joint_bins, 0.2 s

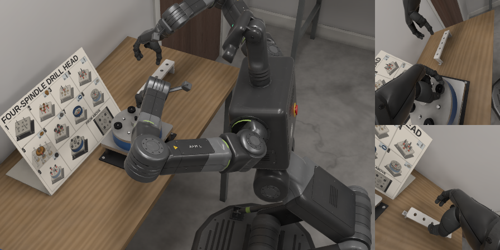R joints 126 51 -91 122 -103 94 -97, 471 -199 182, 0 1 -100, 97 -25 0, 59, tips 15 10 124, 24 84 125, 6 84 125, -10 40 66, -22 39 60. L joints 128 42 -101 128 93 -51 32, 388 32 132, 0 0 -100, -53 85 0, 4, tips 2 -33 125, 29 -58 126, 7 -45 69, -10 -42 62, -22 -40 56. Torso joints 180. Camera -45 1357 1391, 17 -71 -68, -97 -23 0

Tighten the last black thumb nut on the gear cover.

128 128 128 128 128 128 128 157 128 128 128 128 128 128 128 128 128 128 128 128 128 128 128 128 128 128 128 128 128 128 11 123 134 129 132 123 129 128 128 128 128 128 128 128 128 128 128
